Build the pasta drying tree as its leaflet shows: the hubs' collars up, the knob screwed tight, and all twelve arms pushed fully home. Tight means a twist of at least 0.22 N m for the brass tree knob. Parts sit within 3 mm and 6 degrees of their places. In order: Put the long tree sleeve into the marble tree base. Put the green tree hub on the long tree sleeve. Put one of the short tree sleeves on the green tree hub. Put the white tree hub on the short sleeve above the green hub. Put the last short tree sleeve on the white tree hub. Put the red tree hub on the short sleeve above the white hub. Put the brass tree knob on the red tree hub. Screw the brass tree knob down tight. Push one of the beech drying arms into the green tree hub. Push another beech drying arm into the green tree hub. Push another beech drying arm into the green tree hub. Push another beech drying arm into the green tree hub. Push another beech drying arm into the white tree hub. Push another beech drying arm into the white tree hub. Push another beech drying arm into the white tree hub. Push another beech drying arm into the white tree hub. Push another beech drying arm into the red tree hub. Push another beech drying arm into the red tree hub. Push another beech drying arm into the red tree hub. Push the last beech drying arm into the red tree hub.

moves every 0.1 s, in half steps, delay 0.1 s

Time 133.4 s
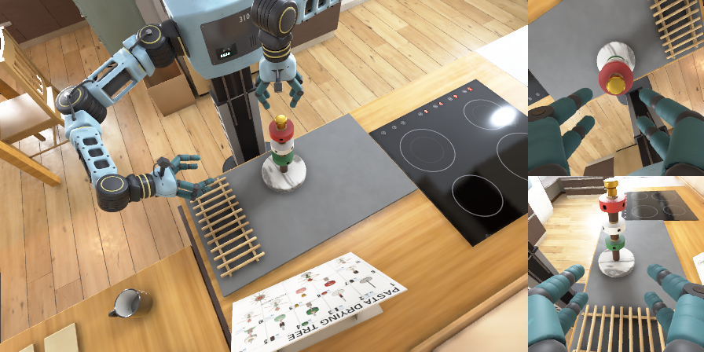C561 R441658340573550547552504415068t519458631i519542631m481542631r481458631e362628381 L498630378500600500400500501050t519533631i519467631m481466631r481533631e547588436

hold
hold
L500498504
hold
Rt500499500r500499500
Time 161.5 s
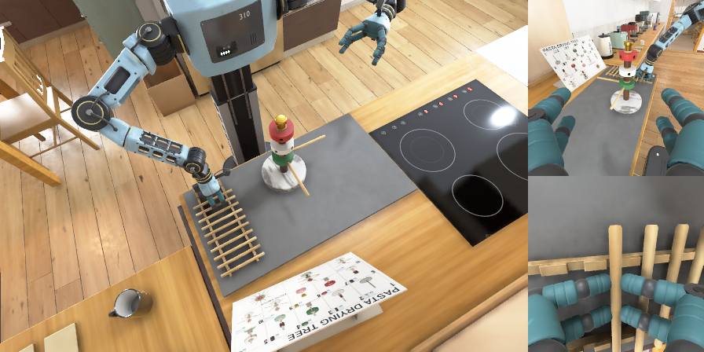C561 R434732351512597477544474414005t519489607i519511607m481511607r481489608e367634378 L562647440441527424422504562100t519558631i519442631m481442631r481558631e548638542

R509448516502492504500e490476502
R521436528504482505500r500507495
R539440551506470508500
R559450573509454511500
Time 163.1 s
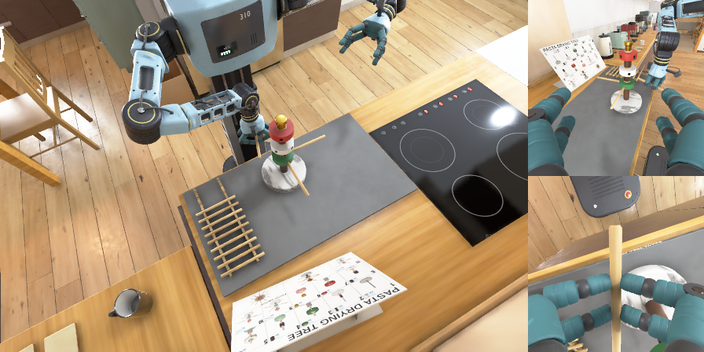C561 R476705403504600497597496524005t519489608i519511608m481511608r481489608e414628364 L563647440441527424422504562100t519558631i519442631m481442631r481558631e548638542

R532488539506466504500
R528494525503474503500
R521498513503482501500
R513498505
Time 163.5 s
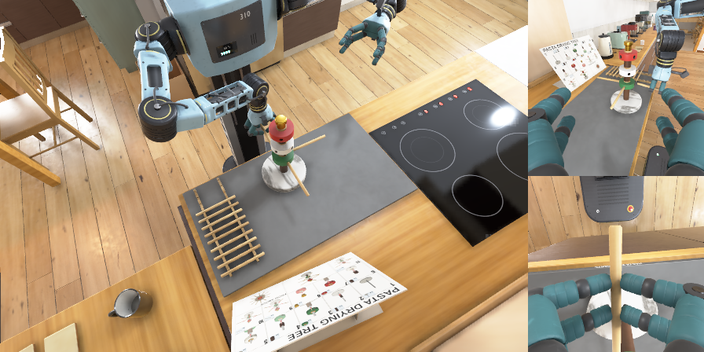C561 R482703409502600501591498542005t519489608i519511608m481511608r481489608e421628365 L562647440441527424422504562100t519558631i519442631m481442631r481558631e548638542

hold
hold
hold
hold
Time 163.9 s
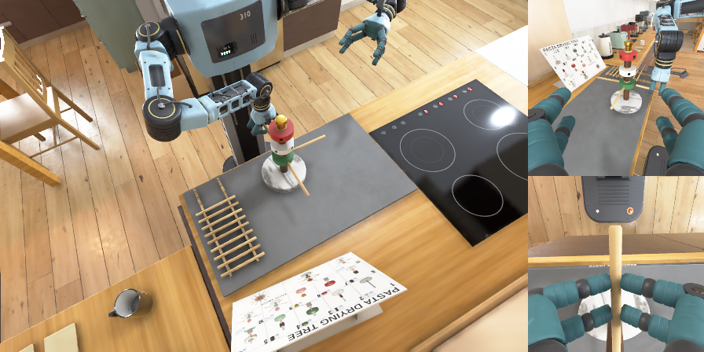C561 R483703410502600501589497545005t519489608i519511608m481511608r481489608e422628365 L562647440441527424422504562100t519558631i519442631m481442631r481558631e548638542

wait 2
R496500500
R495500498
hold
R496500500
hold
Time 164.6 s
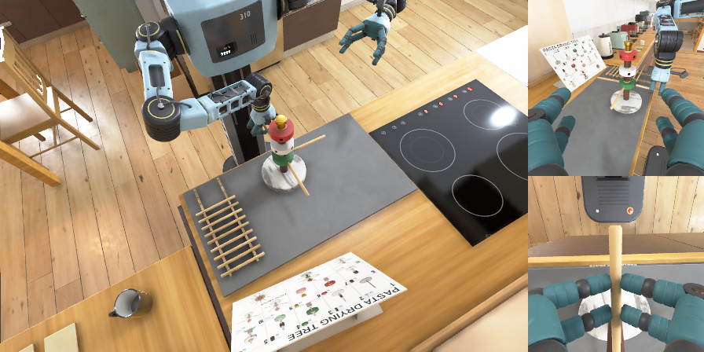C561 R483703409502600501589497545005t519489608i519511608m481511608r481489608e422628365 L563647440441527424422504562100t519558631i519442631m481442631r481558631e548638542

hold
R497498497501500502500
R498498494503500501500
R500498489
R503498486t500503499m500495497r500505497
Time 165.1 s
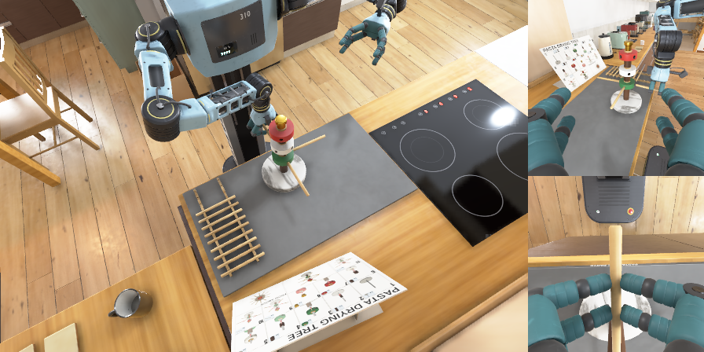C561 R483703408502600502589497545005t519489608i519511608m481511608r481489608e421628365 L563647440441527424422504562100t519558631i519442631m481442631r481558631e548638542

R507500480
R510500476
R511500476
R510498476t500503498i500495496
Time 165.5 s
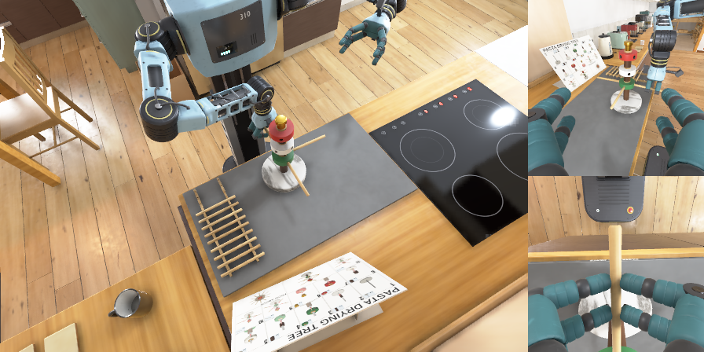C561 R485703405502600503589497545005t519489609i519511608m481511608r481489608e420628365 L563647440441527424422504562100t519558631i519442631m481442631r481558631e548638542

R508498479
R506498484m500496497
R502500490
R500500496t500502499i500496497m500497498r500503498
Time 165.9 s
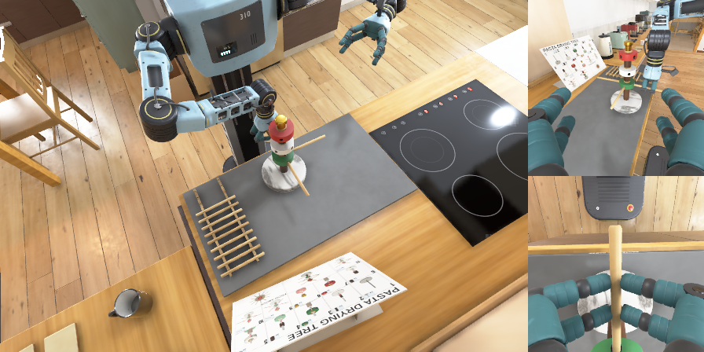C561 R486703402502600503590497544005t519489608i519511608m481511608r481489608e420628365 L563647440441527424422504562100t519558631i519442631m481442631r481558631e548638542

Rt500501499i500499499m500499499r500501499
R496500502t500499500i500501500m500501500r500499500
Rt500497500i500503500m500503500r500497500
Rt500495500i500505500m500505500r500495500
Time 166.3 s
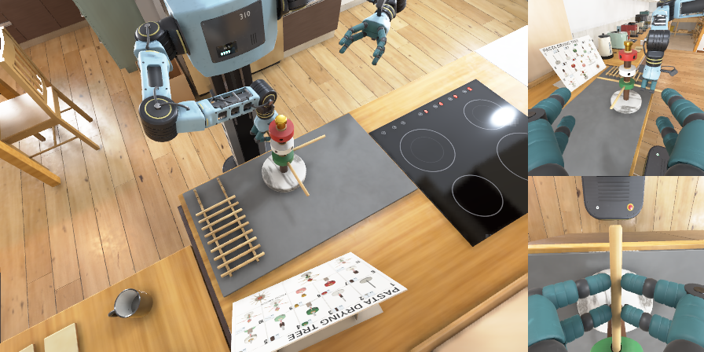C561 R486703402502600503590497544007t519488609i519512608m481512608r481488608e420628365 L562647440441527424422504562100t519558631i519442631m481442631r481558631e548638542

Rt500492500i500507500m500507500r500492500
Rt500494500r500494500
Rm500503501
Ri500501501r500499501
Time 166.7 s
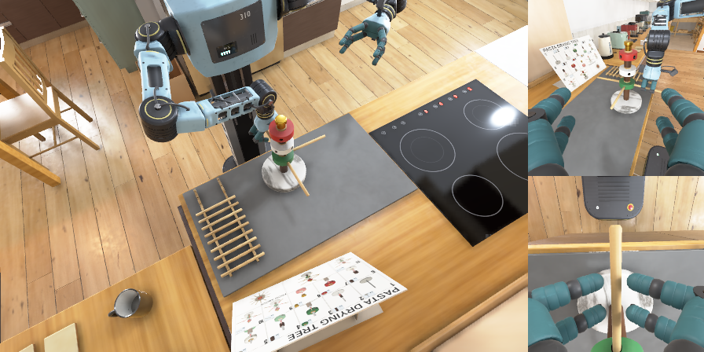C561 R486703402502600503590497545022t519481609i519519608m481519608r481481608e420628365 L562647440441527424422504562100t519558631i519442631m481442631r481558631e548638542

R496490500500498500500e502486499
R491474495498494501500
R480464484498486501500i500499499m500499499r500501499
R466468471497474503500t500503499i500496498m500495498r500505498
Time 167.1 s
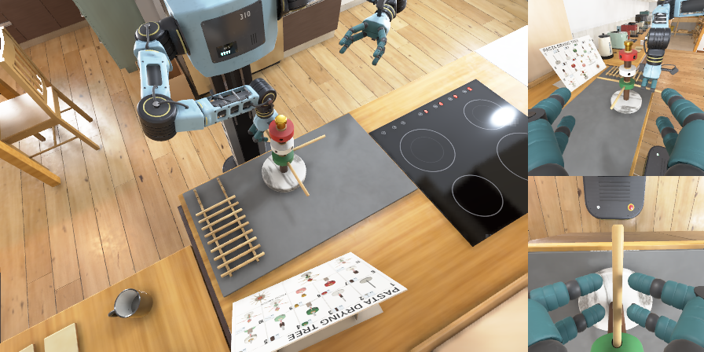C561 R485700401501600502588498547022t519480609i519519609m481519609r481481609e419625364 L563647440441527424422504562100t519558631i519442631m481442631r481558631e548638542

R448484450495460504500t500501500i500498499m500498499r500502499
R430508432492442506500t500503499i500495498m500495498r500505498
R414528415489428505500t500502501i500499501m500500501r500500501
R403542404487420505500t500502499i500498499m500497499r500503499
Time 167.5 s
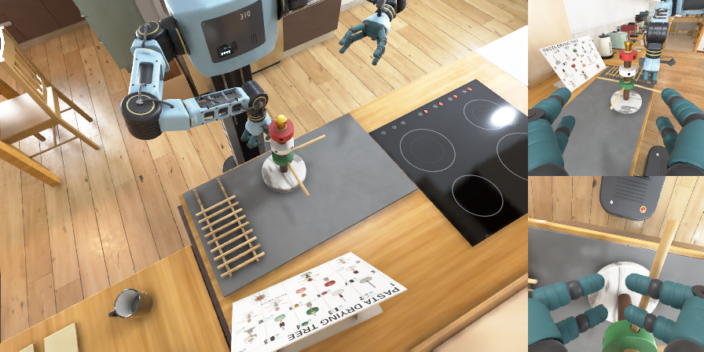C561 R476700391499600498571502570015t519483608i519515608m481515607r481485608e408623363 L563647440441527424422504562100t519558631i519442631m481442631r481558631e548638542

R398546398487418505500t500499501i500501501m500501501r500499501e399488508
R398546393485418506500t500500501i500501501m500501501r500499501
R396544392485418506500
R392540394483416507500
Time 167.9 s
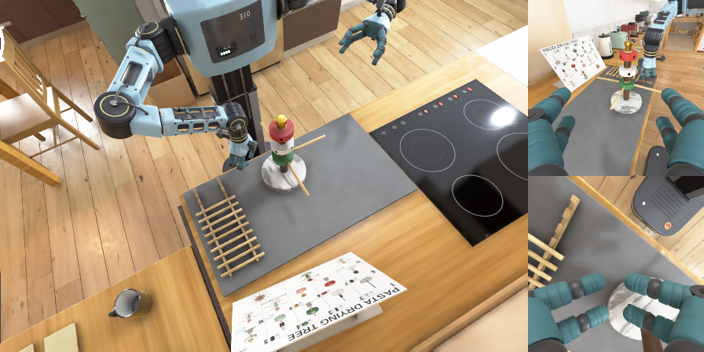C561 R462706376499600492537508592016t519483609i519515608m481515608r481484608e395622364 L562647440441527424422504562100t519558631i519442631m481442631r481558631e548638542

R389536397483416505500
R386534401480416504500e386514553
R394530408481424501500e389524560
R406528421483434501500e407522557
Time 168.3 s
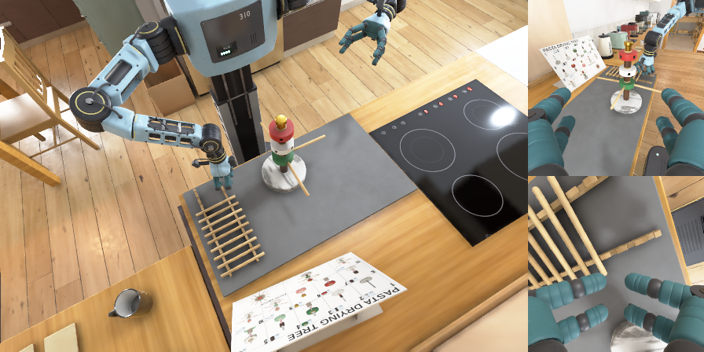C561 R442713357504598483486518597016t519484609i519516609m481516609r481484609e373623372 L562647440441527424422504562100t519558631i519442631m481442631r481558631e548638542

R423526437485446500500
R442526451488458498500
R460526463491470499500
R472530470493478499500
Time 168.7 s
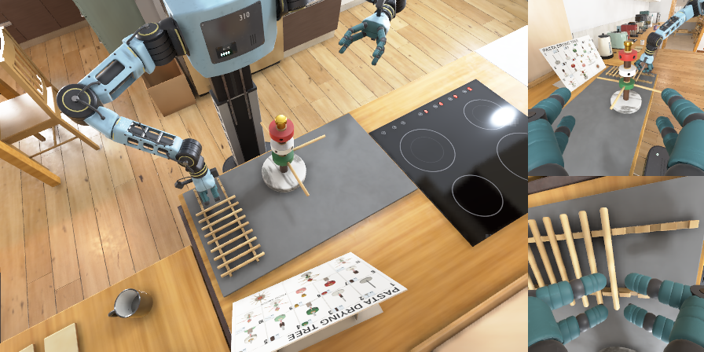C561 R433717348510597478462524590016t519484609i519516609m481516609r481484609e365625378 L562647440441527424422504562100t519558631i519442631m481442631r481558631e548639542

R483526481
R491518489
hold
hold
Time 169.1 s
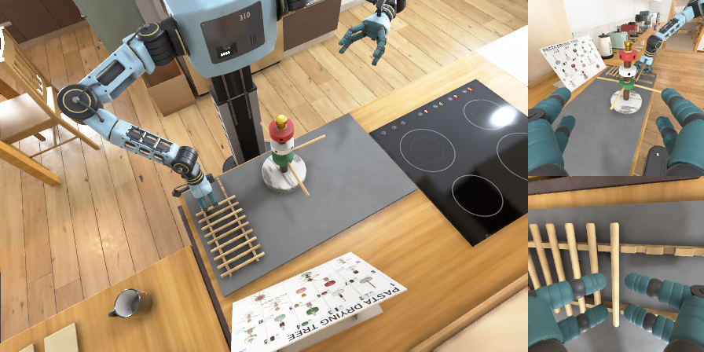C561 R430721344512597477456526586016t519484609i519516609m481516609r481484609e364626379 L562647440441527424422504562100t519558631i519442631m481442631r481558631e548639542

R499500503500498500500
hold
hold
hold
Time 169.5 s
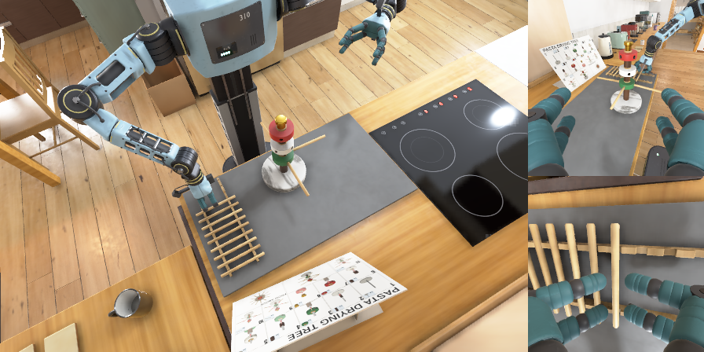C561 R430721344512597477455526586016t519484609i519516609m481516609r481484609e364626379 L562647440441527424422504562100t519558631i519442631m481442631r481558631e548639542

R501516497
R503534492499502498500
R504548490
R506550489
R503540492
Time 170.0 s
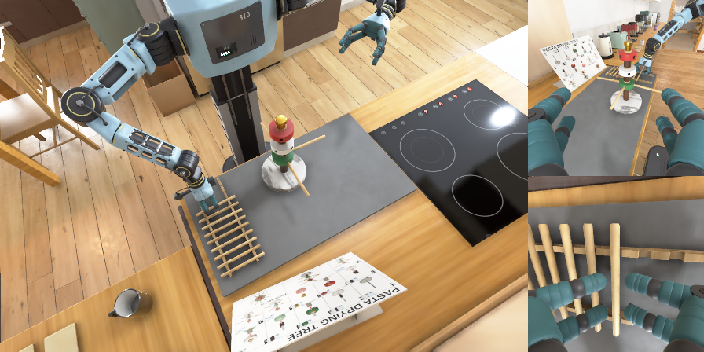C561 R431725343512597477456526586016t519484609i519516609m481516609r481484609e366627377 L562647440441527424422504562100t519558631i519442631m481442631r481558631e548639542

R502528495t500505499i500495500m500495500r500505500
R501516497t500505499
Rt500505500
Rt500501499i500499499m500499499r500501499
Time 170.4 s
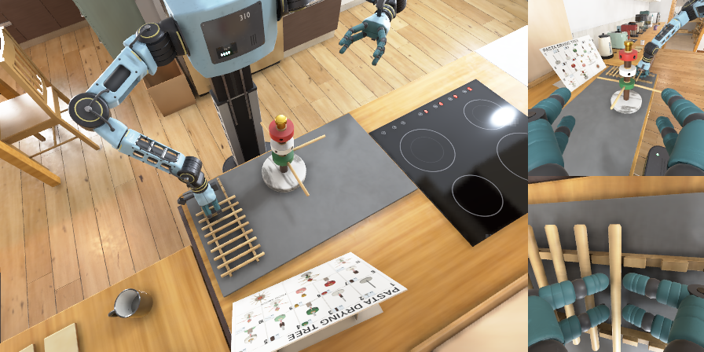C561 R432731342512597477456526586009t519487609i519513609m481513609r481487609e369629375 L562647440441527424422504562100t519558631i519442631m481442631r481558631e548639542

R498502501t500502498i500496497m500496497r500504497
Rt500504496i500493494m500493494r500507494
Rt500505496i500492494m500492494r500508494
Rt500505497i500493495m500493495r500507495
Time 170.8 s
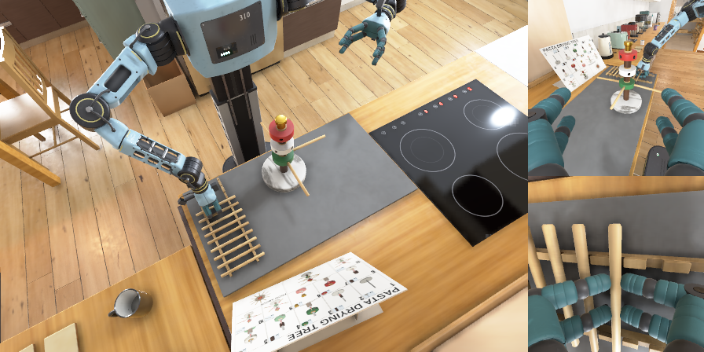C561 R432732342512596477456526586006t519489607i519511608m481511608r481489608e370629375 L562647440441527424422504562100t519558631i519442631m481442631r481558631e548639542

Rt500504498i500494496m500493496r500507496
R501486502
R503464503
R515440509503500501500
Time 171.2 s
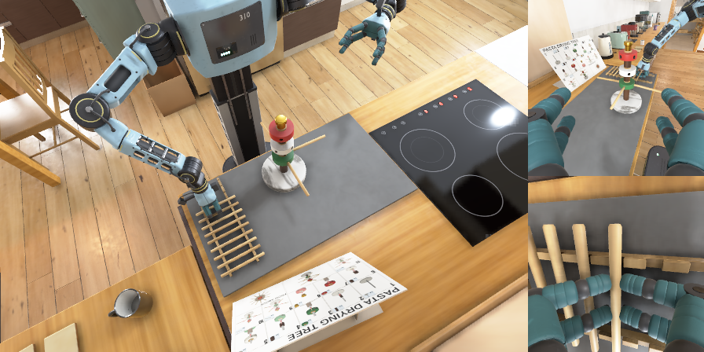C561 R432731342512596477456526586005t519489607i519510607m481510607r481489607e370629375 L562647440441527424422504562100t519558631i519442631m481442631r481558631e548639542

R532426519506498504500
R556426530509498505500
R582434546514498507500
R596442553517498508500
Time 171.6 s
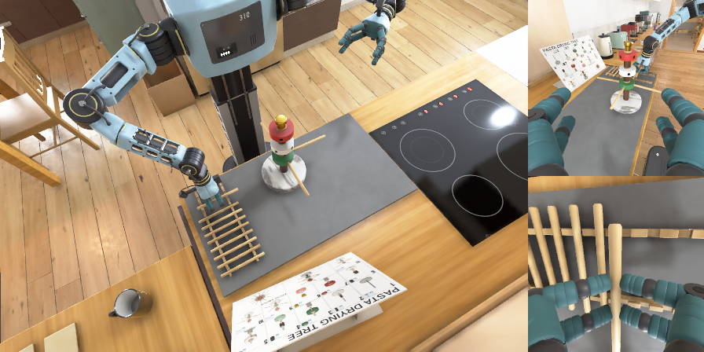C561 R439718346510598481455522587005t519489607i519510607m481510607r481489608e371626374 L562647440441527424422504562100t519558631i519442631m481442631r481558631e548639542

R598444556517498510500
R592442554515498511500
R583438552515500509500
R571442546513502505500
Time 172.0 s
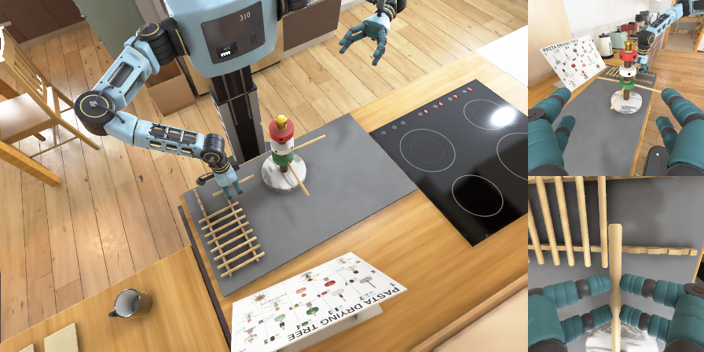C561 R453710354505599488454513588005t519489607i519510607m481510607r481489608e380624369 L563647439441527424422504562100t519558631i519442631m481442631r481558631e548639542

R559454538510502502500
R550468531507502501500
R543484525504502500500
R535494520
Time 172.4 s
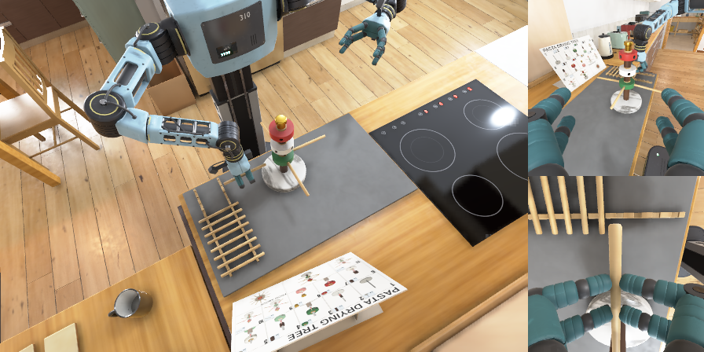C561 R463703360503600493454507589005t519489607i519510607m481510607r481489608e389622366 L562647440441527424422504562100t519558631i519442631m481442631r481558631e548639542

hold
R508498508502500499500
hold
hold
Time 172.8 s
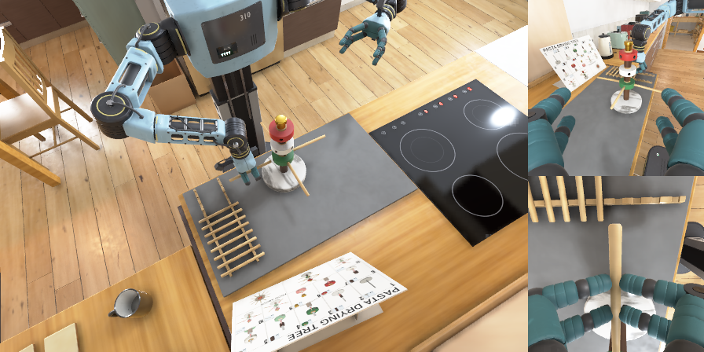C561 R467703362503600495455506589005t519489607i519510607m481510607r481489608e394622365 L563647440441527424422504562100t519558631i519442631m481442631r481558631e548639542

hold
R501500502
R503500503
R509498507
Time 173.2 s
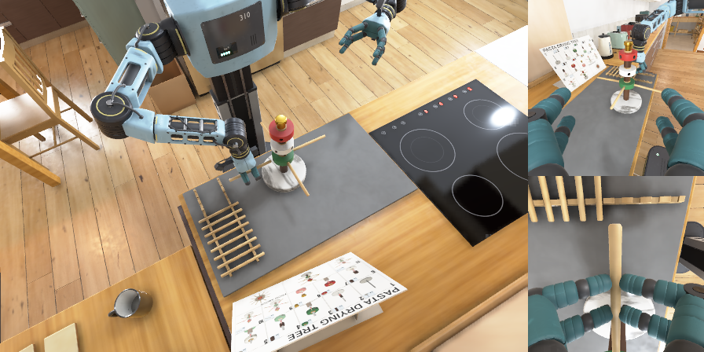C561 R468703362503600495455506589005t519489607i519510607m481510607r481489608e394622365 L562647440441527424422504562100t519558631i519442631m481442631r481558631e548639542

R512498508
R518498512
R521500515e526494495
R524500516
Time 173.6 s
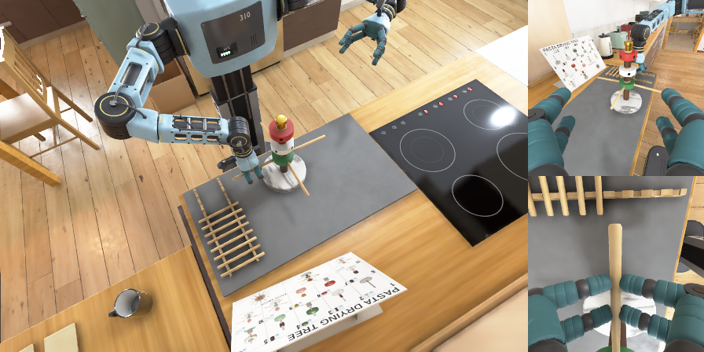C561 R470703363503600495455506589005t519489607i519510607m481510607r481489608e396622364 L562647440441527424422504562100t519558631i519442631m481442631r481558631e548639542

R523500514
R518500512
R515498509
Ri500494497m500494496r500507495
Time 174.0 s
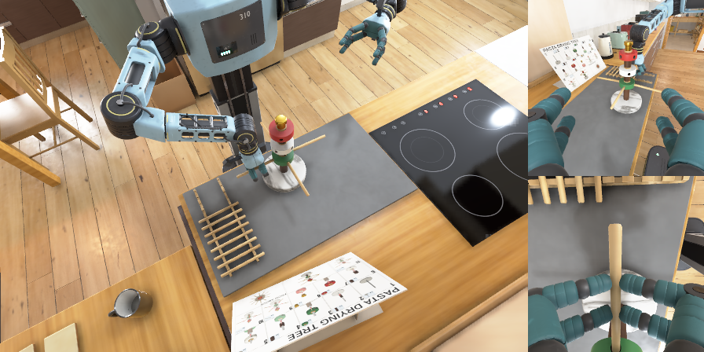C561 R474703365503600495455506589005t519489607i519510607m481510607r481489608e400621364 L563647440441527424422504562100t519558631i519442631m481442631r481558631e548638542

Rt500503498i500496498m500495497r500505496
R499500503t500501499i500499499m500498499r500502499
Rt500499500i500501500m500501500r500499500
Rt500497500i500503500m500503500r500497500
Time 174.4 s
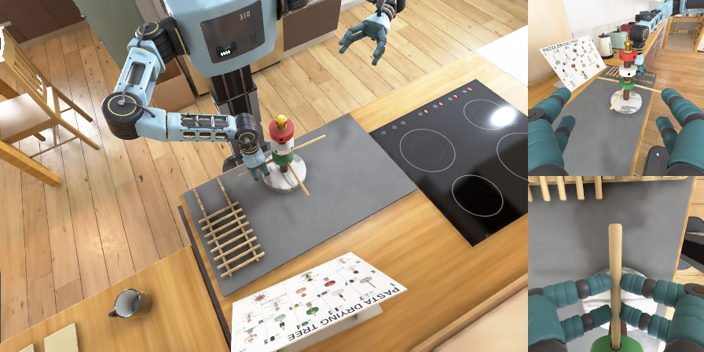C561 R475703366503600495455506589006t519489607i519511608m481511608r481489608e401622363 L562647440441527424422504562100t519558631i519442631m481442631r481558631e548638542

Rt500495500i500505500m500505500r500495500
Rt500493500i500507500m500508500r500493500
Rt500495501i500506501m500506501r500494501
hold
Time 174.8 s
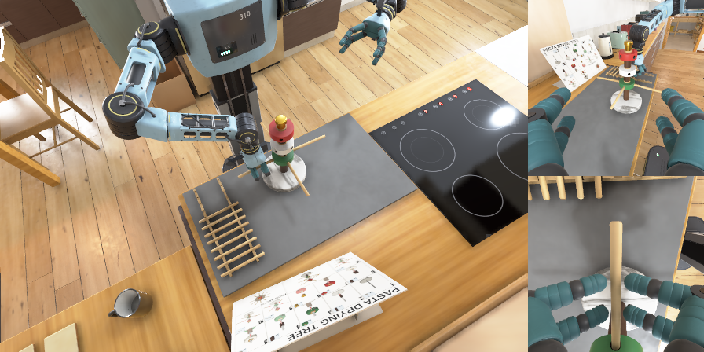C561 R475703366503600495455506589017t519483607i519516608m481516608r481483608e401622363 L563647440441527424422504562100t519558631i519442631m481442631r481558631e548638542

Rt500499501
R493488499t500499501
R488470498
R476458490497502499500t500501500i500499500m500499500r500501500
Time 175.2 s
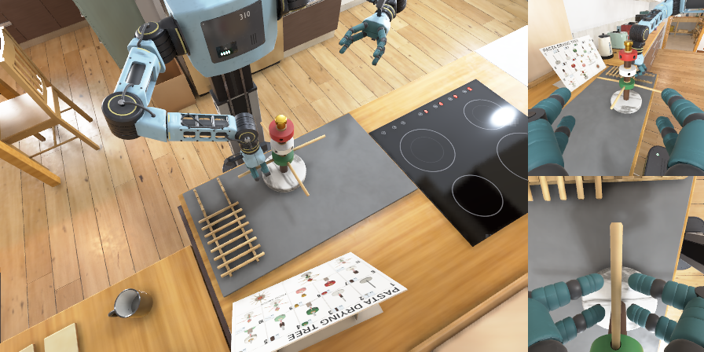C561 R475702366503600495455506589021t519481609i519519609m481519609r481481609e401621363 L563647440441527424422504562100t519558631i519442631m481442631r481558631e548638542

R461454480t500503498i500496498m500496498r500505498
R439464463493502499500t500501500i500499500m500499500r500502500
R414480445491502499500t500503499i500495498m500495498r500505498
R401500436488502498500t500500501i500499500m500499500r500501500
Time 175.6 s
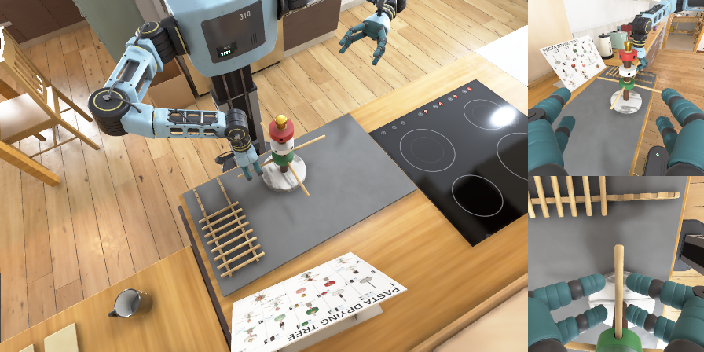C561 R468695362504600492456508589018t519483608i519517608m481517608r481484608e394619364 L563647440441527424422504562100t519558631i519442631m481442631r481558631e548638542

R401516436490502498500t500503499i500495498m500495498r500505498
R415528443490502498500t500500501i500500501m500500501r500501501e427506529
R430540453490500498500i500501502m500501502r500499502
R435554458490500496500r500497502
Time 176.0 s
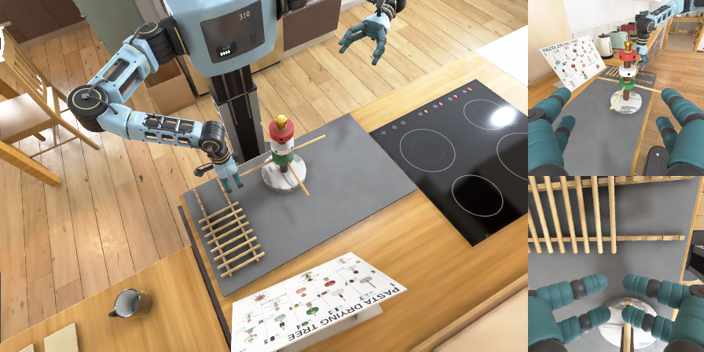C561 R453698351505599487457514589013t519485608i519514607m481514607r481487607e380619369 L562647440441527424422504562100t519558631i519442631m481442631r481558631e548638542

R427568457489498494500
R423572457488496492500
R424570458489496494500m500501500
R436560466489498494500
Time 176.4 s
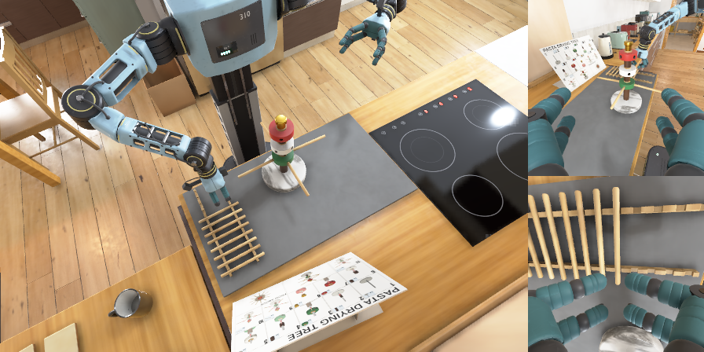C561 R442708343509598482456520588015t519484609i519516609m481515609r481484609e371623373 L562647440441527424422504562100t519558631i519442631m481442631r481558631e548638542

R452552473
R468546481494498496500
R480542483
R489534489
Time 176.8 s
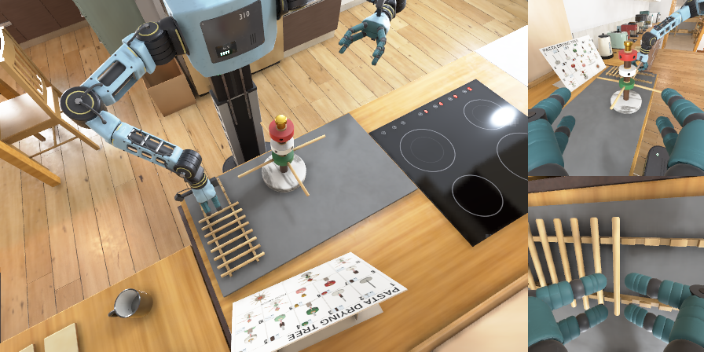C561 R435717339511597478456525586015t519484609i519516609m481516609r481484609e367626376 L562647440441527424422504562100t519558631i519442631m481442631r481558631e548638542

R493520494
hold
hold
hold
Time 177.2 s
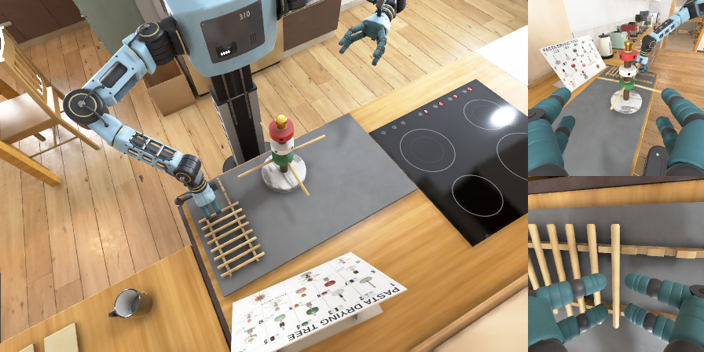C561 R434721337512597477455526586015t519484609i519516609m481516609r481484609e368627376 L562647440441527424422504562100t519558631i519442631m481442631r481558631e548638542

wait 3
R501498502
hold
R501498502
hold
hold
R501518497
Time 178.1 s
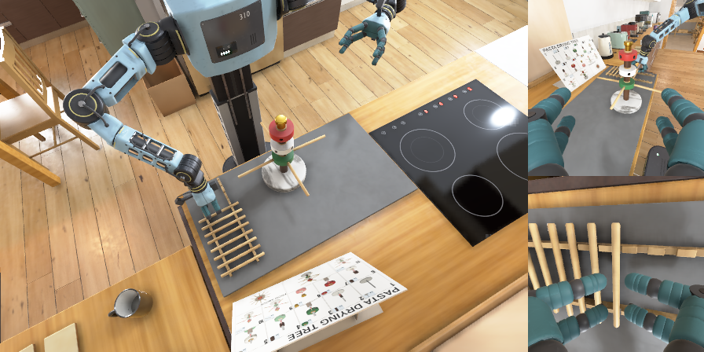C561 R434721337512597477456526586015t519484609i519516609m481516609r481484609e368627376 L562647440441527424422504562100t519558631i519442631m481442631r481558631e548638542

R503536492498500501500
R504550490e533512480
R504552490e532514482
R503540492
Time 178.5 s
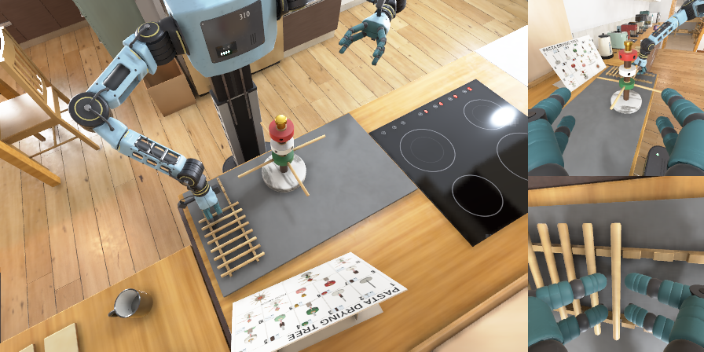C561 R435727336512597477455526586015t519484609i519516609m481516609r481484609e371628374 L562647440441527424422504562100t519558631i519442631m481442631r481558631e548638542

R502528495t500505500i500495500m500495500r500505500
R499516498
Rt500505500i500495500m500495500r500505500
Rt500501499i500498499m500498499r500502499
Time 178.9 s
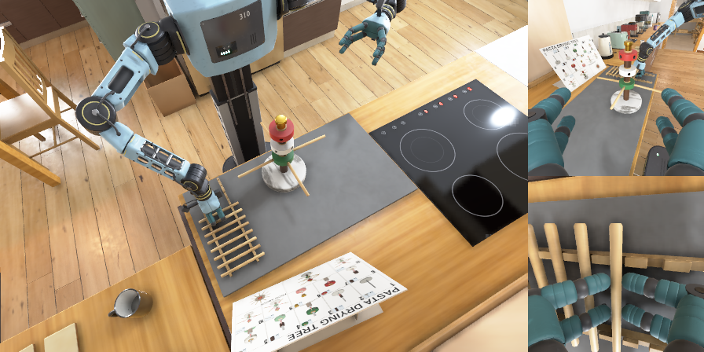C561 R435731335512597477455526586008t519488609i519512609m481513609r481487609e374630372 L562647440441527424422504562100t519558631i519442631m481442631r481558631e548638542

R498502501t500502498i500495497m500496497r500504497
Rt500504496i500492494m500493494r500507494
hold
Rt500504497m500493495r500507495
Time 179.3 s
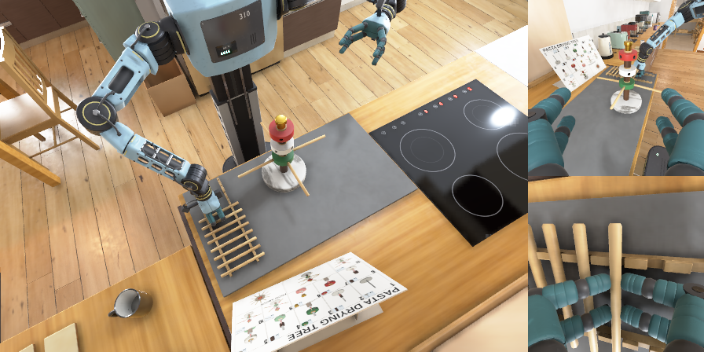C561 R435732335511597477455526586005t519489607i519510608m481510607r481489607e374631372 L562647440441527424422504562100t519558631i519442631m481442631r481558631e548638542

Ri500493495
R501486502m500494496
R503466501
R514440503503496501500
R533418506504490500500
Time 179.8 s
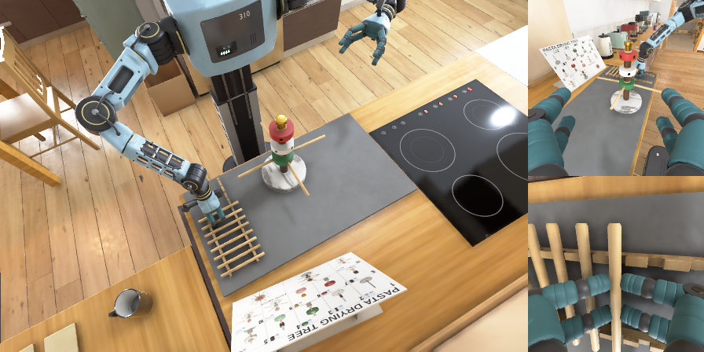C561 R435730335511597476455526586005t519489607i519510608m481510607r481489607e374630373 L562647440441527424422504562100t519558631i519442631m481442631r481558631e548638542

R559408512508484503500
R585406516509476507500
R606406520512470508500
R615406525514464512500e581464461
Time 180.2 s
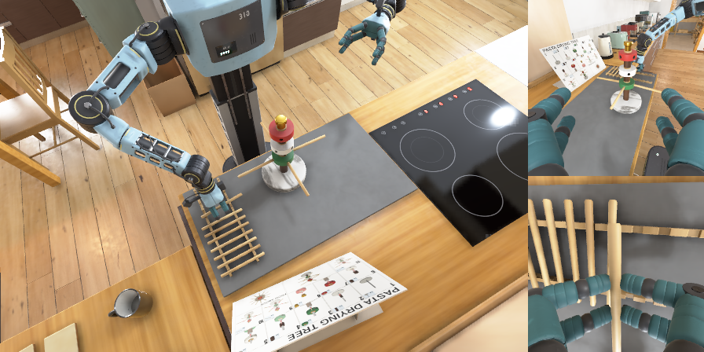C561 R443716336512597480449523583004t519489607i519510608m481510607r481490607e375625372 L562647440441527424422504562100t519558631i519442631m481442631r481558631e548638542

R613404530514462513500e592460465
R607398533514460513500e590460471
R594400532514462512500e586458479
R582410528511466511500e576466485
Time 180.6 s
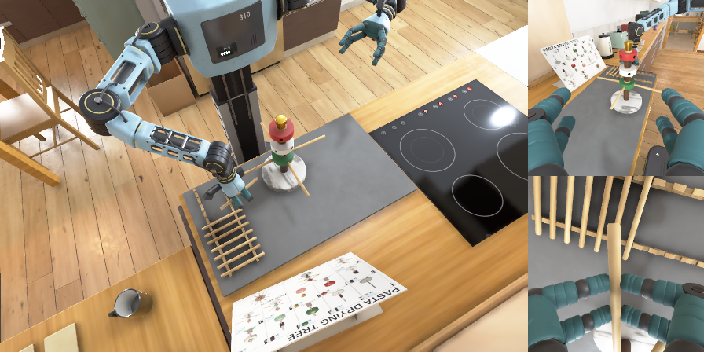C561 R464699341507599491429512570004t519489607i519510608m481510607r481490607e392618365 L563647440441527424422504562100t519558631i519442631m481442631r481558631e548638542

R565428525509472507500e563474491
R552444521507478506500
R542462521504484505500
R536478524503488503500
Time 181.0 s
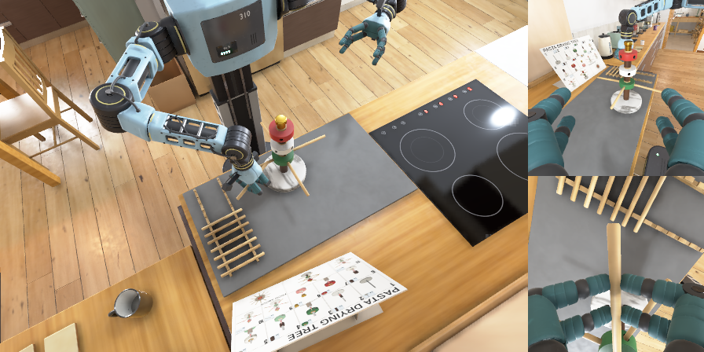C561 R475687345503600497419505558004t519489607i519510608m481510607r481490607e401614364 L563647440441527424422504562100t519558631i519442631m481442631r481558631e548638542

R526488521
hold
R503498507
hold
